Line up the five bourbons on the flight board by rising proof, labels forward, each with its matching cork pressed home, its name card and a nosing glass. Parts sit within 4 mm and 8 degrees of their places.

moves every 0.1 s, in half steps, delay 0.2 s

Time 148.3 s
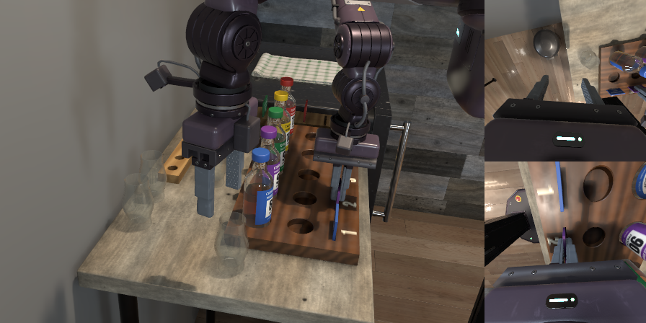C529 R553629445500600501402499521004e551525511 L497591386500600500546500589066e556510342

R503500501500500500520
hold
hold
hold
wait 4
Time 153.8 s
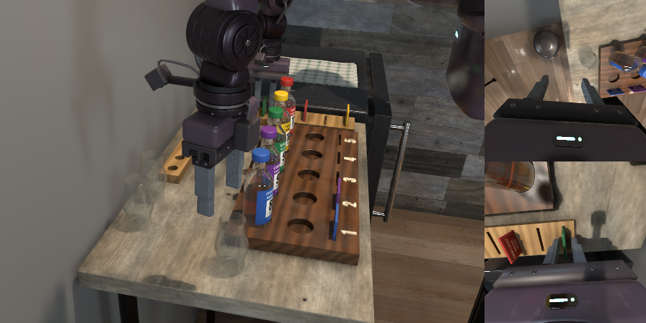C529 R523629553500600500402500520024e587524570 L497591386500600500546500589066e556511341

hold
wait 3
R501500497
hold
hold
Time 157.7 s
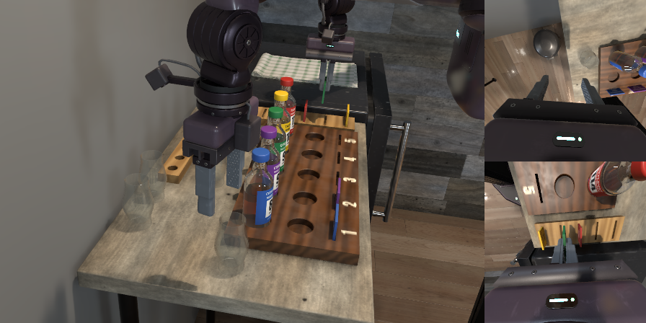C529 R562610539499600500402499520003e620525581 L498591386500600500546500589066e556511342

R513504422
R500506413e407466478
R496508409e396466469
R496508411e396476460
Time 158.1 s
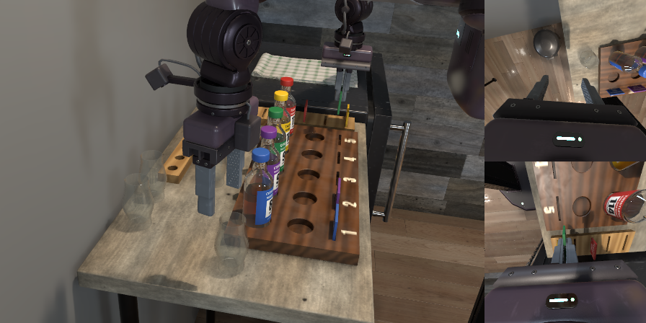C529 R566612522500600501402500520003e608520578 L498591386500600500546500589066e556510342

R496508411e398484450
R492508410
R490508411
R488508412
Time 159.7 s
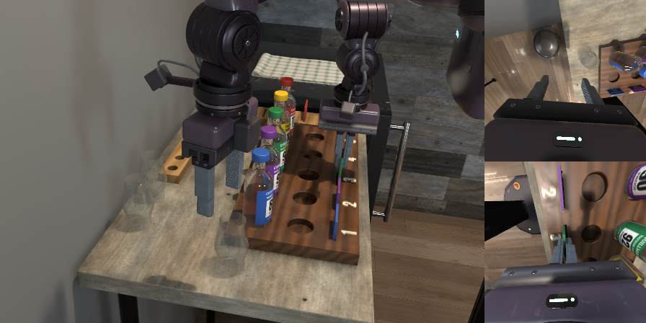C529 R558624468500600500402500520003e557522534 L497591386500600500546500589066e556511342

hold
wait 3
R502498504
hold
hold
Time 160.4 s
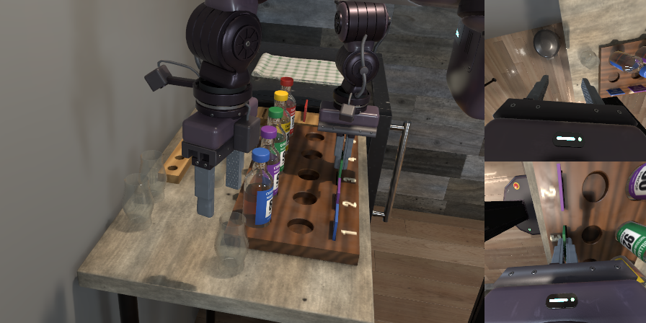C529 R558624468500600500402500520003e557522534 L497591386500600500546500589066e556511342

hold
R502500504
R500500504
hold
R501500502
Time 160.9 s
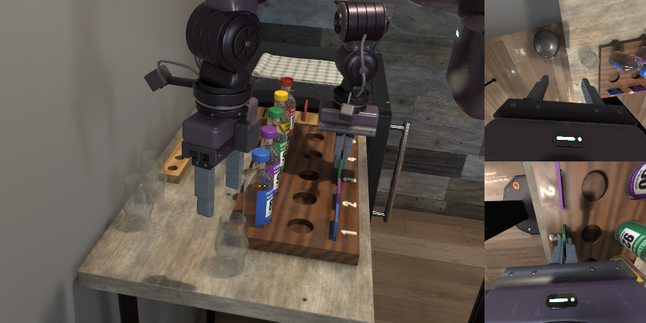C529 R557624468500600500402500520003e557522534 L497591386500600500546500589066e556511342

R501502502
R504504503
R504506503
R503506501
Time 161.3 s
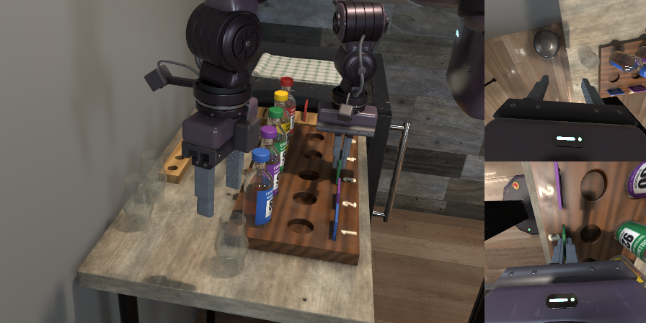C529 R557625468500600500402500520003e557523534 L497591386500600500546500589066e556511342

hold
hold
hold
R503504501
R501506502
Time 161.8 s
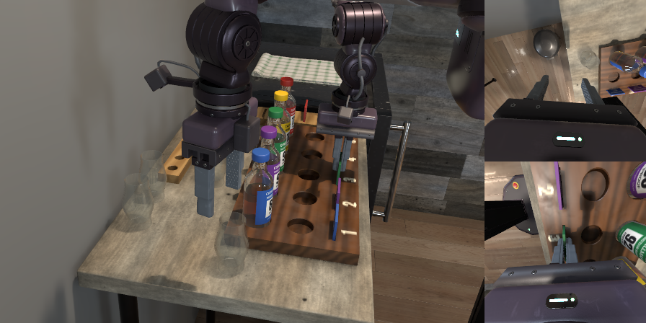C529 R557625468500600500402500520003e557523534 L497591386500600500546500589066e556511342

R501508502
R501508502
R501508502
R503506501
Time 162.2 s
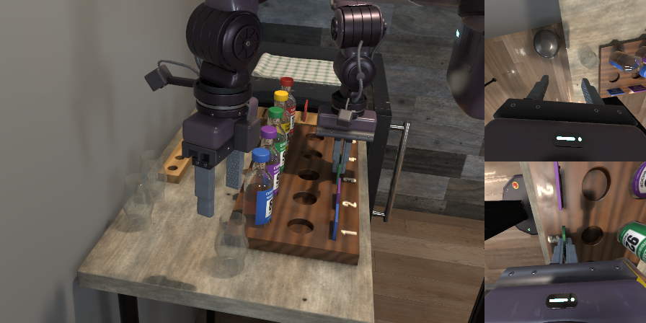C529 R557627468500600500402500520003e557525534 L497591386500600500546500589066e556511342

hold
hold
hold
R501502502500500500520
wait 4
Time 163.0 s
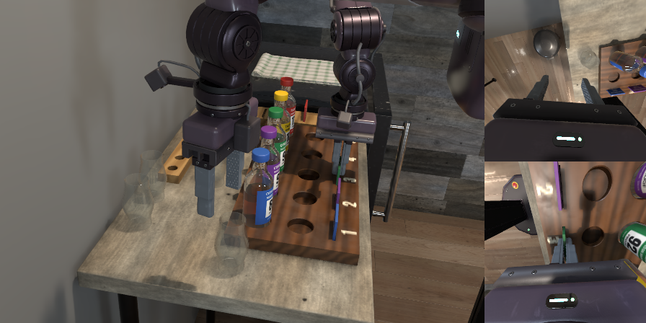C529 R557628468500600500402500520005e557525534 L498591386500600500546500589066e556511342

hold
hold
hold
hold
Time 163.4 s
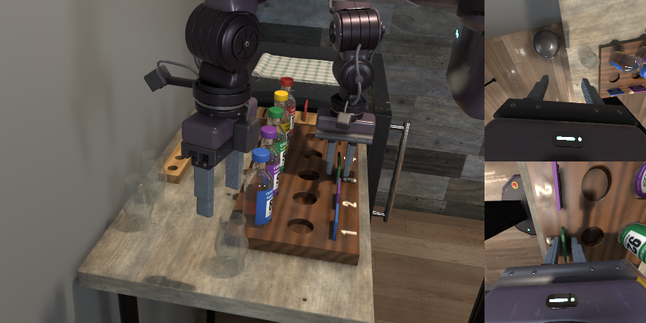C529 R557628468500600500402500520023e557525534 L497591386500600500546500589066e556511342

R503492501
R503484501
R504472500
R504460500
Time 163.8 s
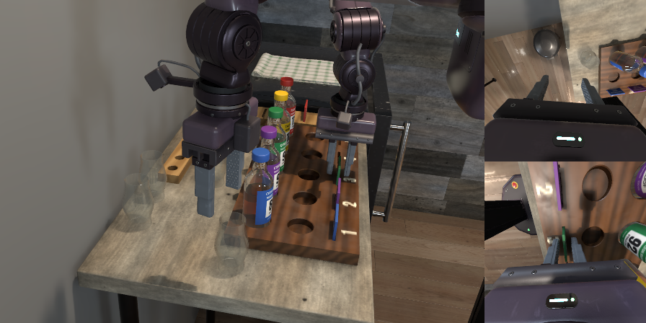C529 R557627468500600500402500520023e557524534 L497591386500600500546500589066e556511342

R505454506
R506454513e511468514
R510464529e519472524
R515480544
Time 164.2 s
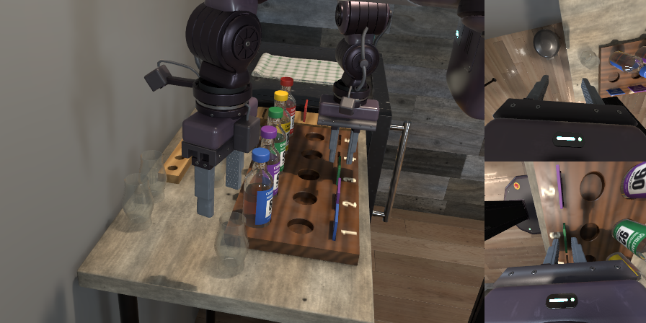C529 R557618469500600500402500520023e559518537 L497591386500600500546500589066e556510342

R518492560
R520496573
R523500580
R527502583
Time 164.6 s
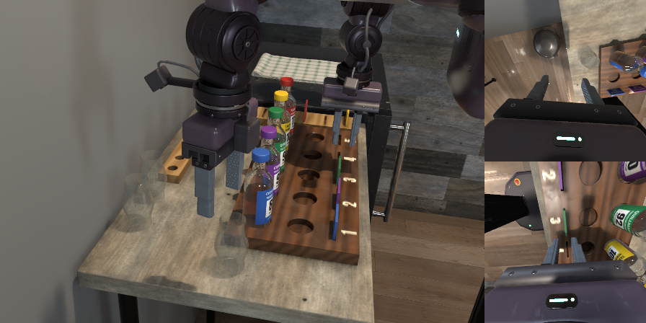C529 R561614482500600500402500520023e567516549 L497591386500600500546500589066e556510342

R528502584e572500570
R526502585e582500567
R524500586
R524500586
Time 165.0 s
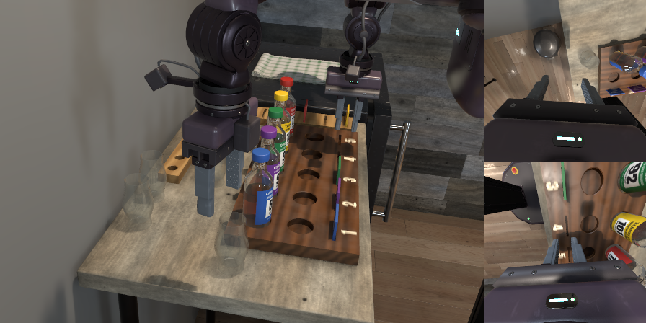C529 R565615498500600500402500520023e583516566 L497591386500600500546500589066e556510342

R524500586503502501500
R528500584
R527500583
R526502581500500500500
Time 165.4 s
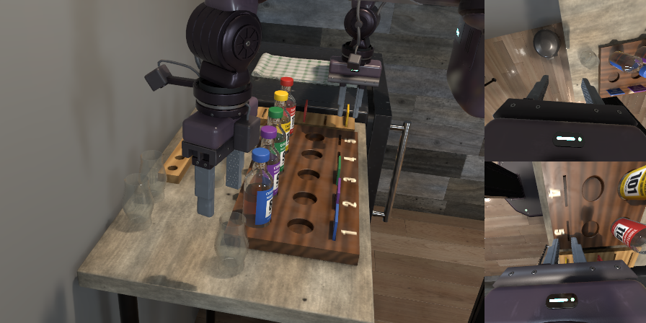C529 R571615519500600500402500521023e607522578 L497591386500600500546500589066e556510342

R523504575
R519506566
R515516553
R512526539
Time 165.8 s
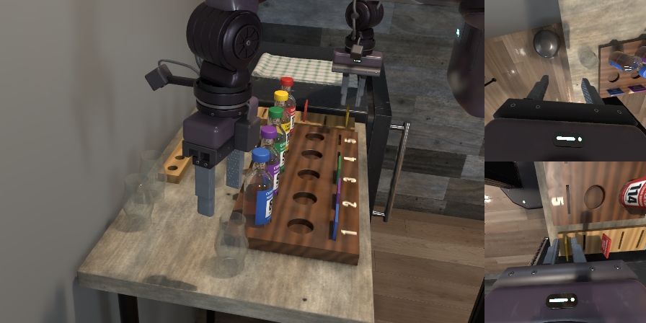C529 R575616534500600500402500521023e630530581 L498591386500600500546500589066e556510342

R508534521
R504538509
R501538502
R500534500
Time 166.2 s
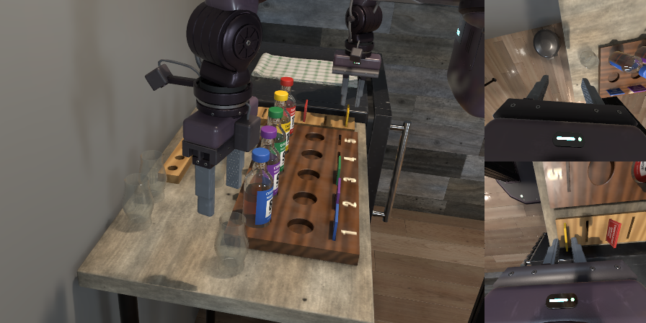C529 R577622542500600500402500521023e635533581 L498591386500600500546500589066e556510342

R501526497
R501516497
hold
R504502498
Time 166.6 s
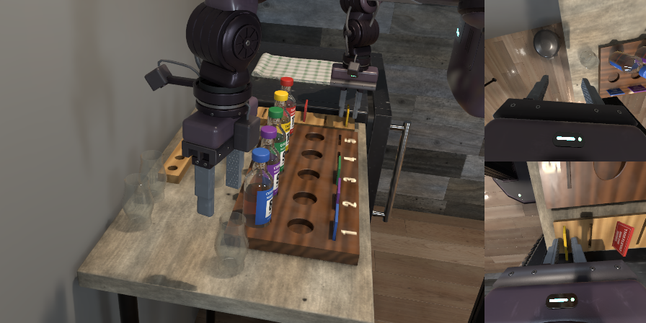C529 R576629542500600500402500521023e632533581 L497591386500600500546500589066e556510342

hold
hold
hold
hold
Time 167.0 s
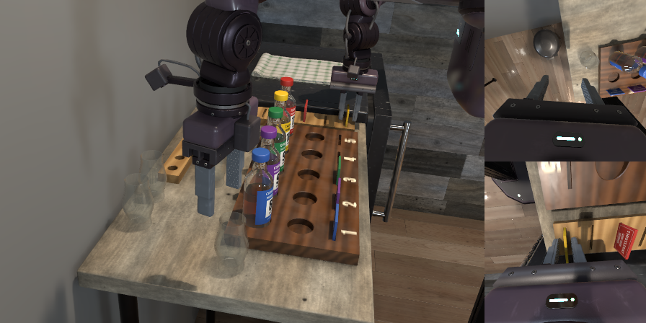C529 R577630541500600500402500521023e632533581 L497591386500600500546500589066e556510342

hold
R501498497
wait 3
R500498500500500500477
Re496506500
hold
R503498501
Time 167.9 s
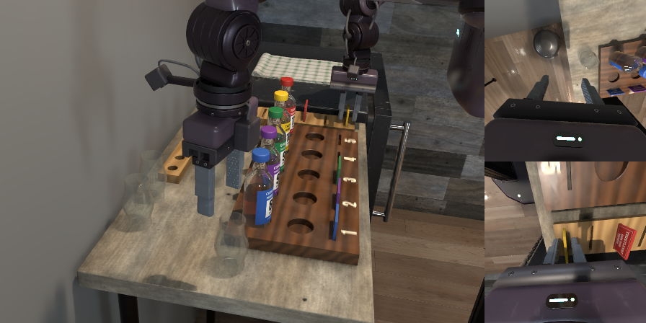C529 R576630541500600500402500521023e632533581 L498591386500600500546500589066e556511342

hold
R502498499
hold
hold
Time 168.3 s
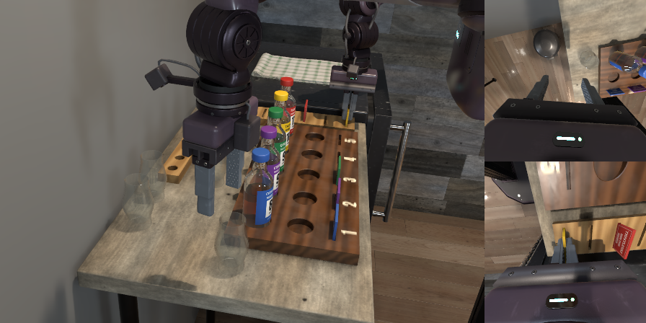C529 R576630541500600500402500521004e632534581 L497591386500600500546500589066e556511342

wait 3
R502492499
R502484499
R502474499
R502464499
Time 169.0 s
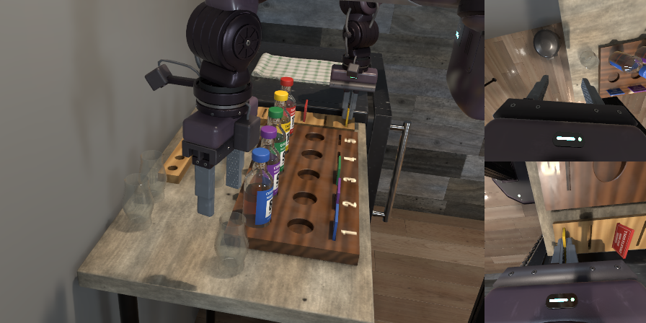C529 R576628541500600500402500521004e633534581 L497591386500600500546500589066e556511342

R502458499
R502458495
R498464483
R494474470
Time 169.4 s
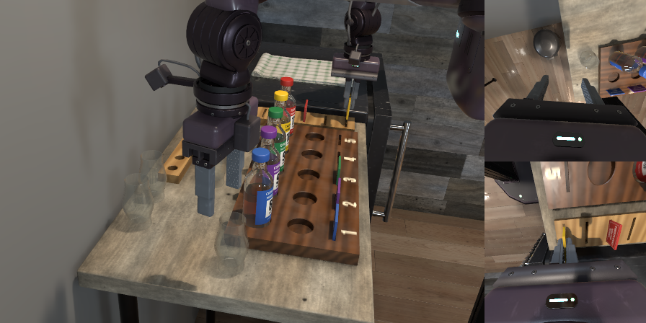C529 R576620541499600500402499521004e635534581 L498591386500600500546500589066e556511342

R488484452
R484490439
R481492429
R479492421
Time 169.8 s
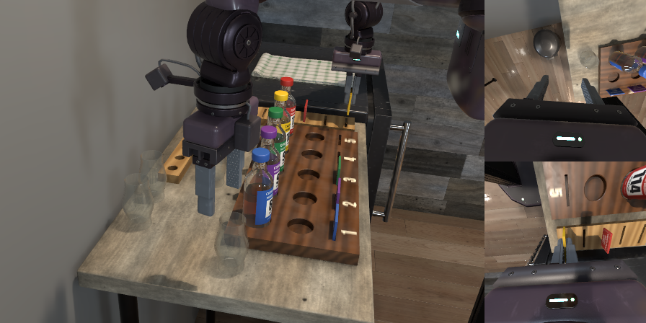C529 R573616531500600501402500521004e623529581 L497591386500600500546500589066e556511342

R479494417
R478496415
R478498415e387470451
R480502418e396470442
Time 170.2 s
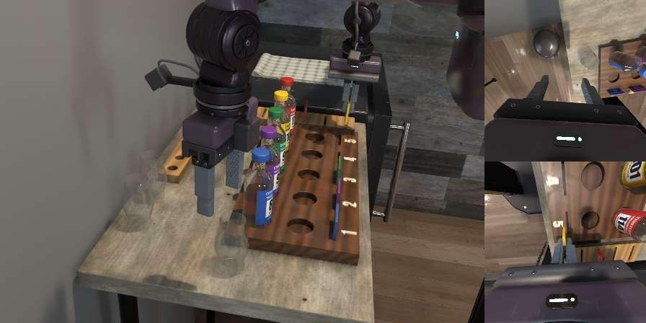C529 R568614513500600501402500521004e598523575 L497591386500600500546500589066e556511342

R481506425e409486442
R483510433e425500446
R487516446
R490524461
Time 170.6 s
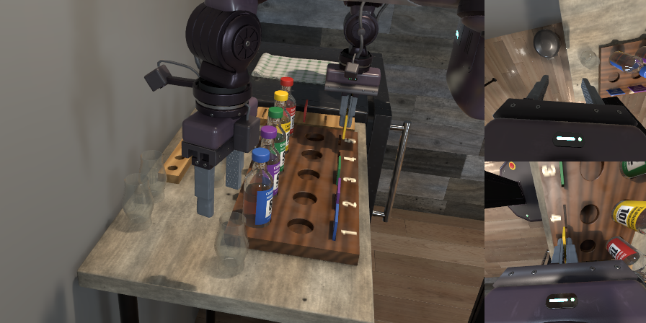C529 R564616496500600501402500521004e577519562 L497591386500600500546500589066e556510342

R494528478
R498528492
R500522500
R501516502
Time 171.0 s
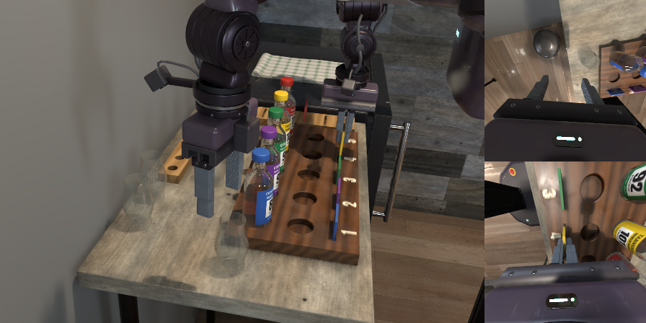C529 R562622490500600501402500521004e571523556 L497591386500600500546500589066e556511342

R502508504
hold
hold
R503498501
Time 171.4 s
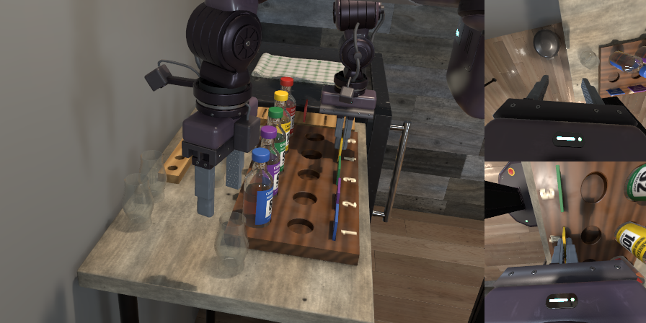C529 R562624490500600500402500521004e570525556 L497591386500600500546500589066e556511342

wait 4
R504500503
hold
hold
hold
R504500503
hold
R502502504
R502504504
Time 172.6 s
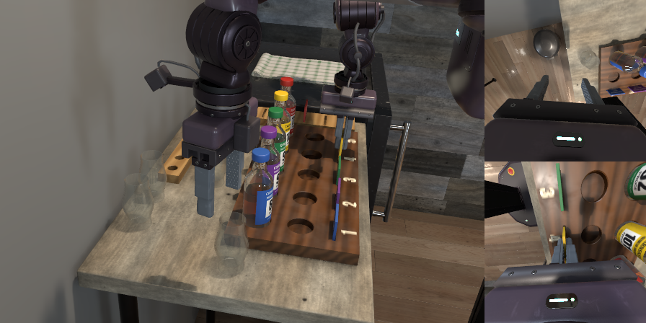C529 R562624490500600500402500521004e571525556 L497591386500600500546500589066e556511342

R504506503
R503506501
R501504502
R501506502
